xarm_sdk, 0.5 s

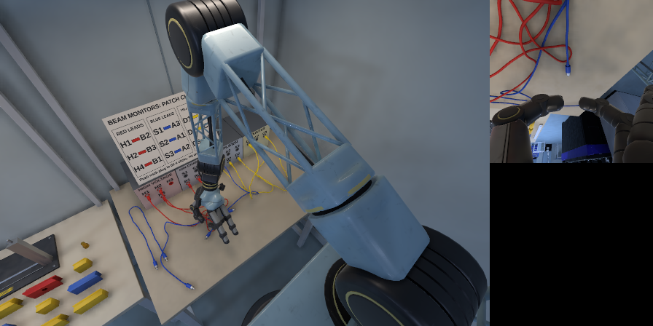R 567 75 107, -21 38 -90, -95 -29 11, 24, tips 0 -25 158, 30 125 157, 0 23 160, -30 125 157. Camera 142 217 952, 51 -42 -75, -64 -77 0
arm.set_servo_cartesian([566.8, 74.5, 106.6, 173.3, 25.0, -75.8])
arm.set_gripper_position(133)
arm.move_thumb(0.0, -24.6, 157.6)
arm.move_index(30.3, 125.0, 156.8)
arm.move_middle(0.0, 22.5, 160.2)
arm.move_ring(-30.3, 125.0, 156.5)

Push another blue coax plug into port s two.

arm.set_servo_cartesian([566.0, 74.6, 20.9, 168.4, 38.3, -78.3])
arm.set_gripper_position(132)
arm.move_thumb(0.0, -25.0, 157.7)
arm.move_index(30.3, 125.5, 156.4)
arm.move_middle(0.0, 22.6, 160.1)
arm.move_ring(-30.3, 125.9, 156.0)
